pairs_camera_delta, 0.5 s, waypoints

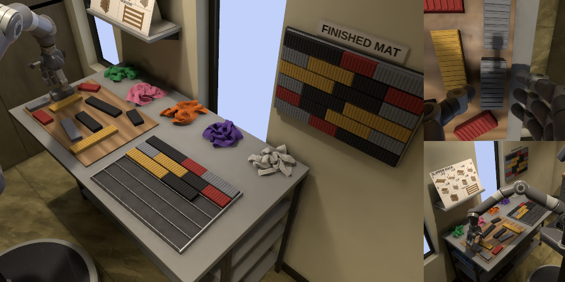R -708 -264 1608, -7 71 70, -70 -54 47, 60, tips 0 -42 176, 30 40 178, 0 40 178, -30 40 178. Base. Camera 955, 1 -75 -66

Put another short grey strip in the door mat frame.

position x=+0 y=+13 z=+15 rotation rx=+0.1 ry=+0.0 rz=+0.0 grip=-14 thumb thumb_x=+0 thumb_y=+10 thumb_z=-1 index index_x=+0 index_y=-8 index_z=+0 middle middle_x=+0 middle_y=-8 middle_z=+0 ring ring_x=+0 ring_y=-8 ring_z=+0 | base forward=+0 left=+0 turn_left=+0.0
